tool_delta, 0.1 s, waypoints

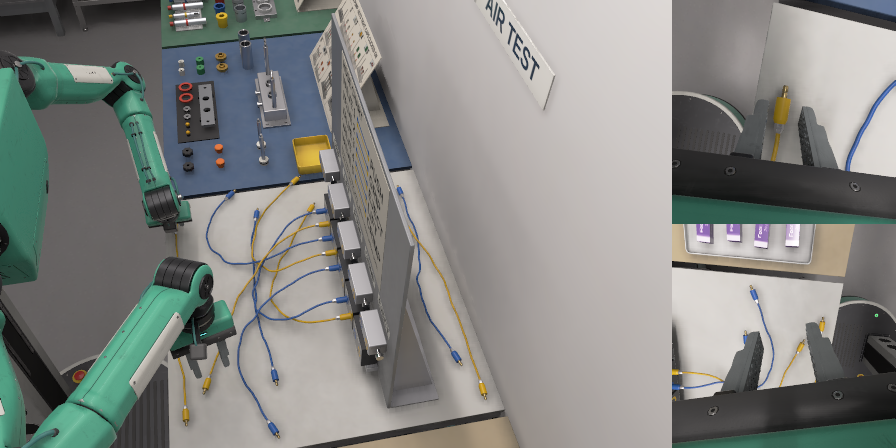R -219 1021 555, 8 99 -15, -90 1 -44, 40. L -438 1318 1144, -10 88 46, 98 0 21, 29. Base. Camera 1355, 0 76 65, 100 0 0

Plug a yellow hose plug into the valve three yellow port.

R501500500 L493500513502499498501 B500500500
